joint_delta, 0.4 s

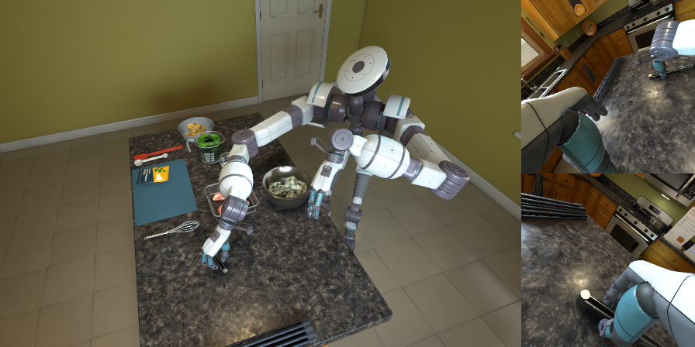R joints 114 30 -79 59 50 -72 59, 1030 -279 20, 0 0 -100, 90 -44 0, 16, tips 21 37 152, 30 74 154, 5 73 153. L joints 124 33 -70 108 63 -98 68, 744 28 238, 0 0 -100, -100 0 0, 119, tips 22 14 152, 30 -130 154, 6 -130 154. Torso joints 382. Camera 1636 254 1156, -67 -36 -65, -45 89 -3

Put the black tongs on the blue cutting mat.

R516490509491504482489484t504528490i499479492m501490496 L500501500501500500501500
